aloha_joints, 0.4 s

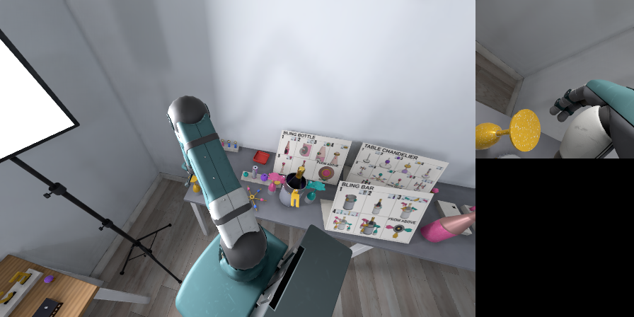R joints 22 46 119 -25 -28, 546 -197 200, 0 -31 -95, 100 1 0, 71, tips 15 4 124, 24 89 126, 7 89 125. Torso joints 804. Base. Head -52 49. Camera -11 112 993, 41 -52 -75, -78 -62 0
[0.380, 0.806, 2.069, -0.440, -0.496, 0.74, 0.015, 0.004, 0.124, 0.024, 0.089, 0.126, 0.007, 0.089, 0.125, 0.804, 0.000, 0.000, 0.000, -0.900, 0.850]

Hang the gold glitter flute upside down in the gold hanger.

[0.376, 0.897, 2.020, -0.483, -0.493, 0.74, 0.015, 0.004, 0.124, 0.024, 0.089, 0.126, 0.007, 0.090, 0.125, 0.804, 0.000, 0.000, 0.000, -0.899, 0.849]
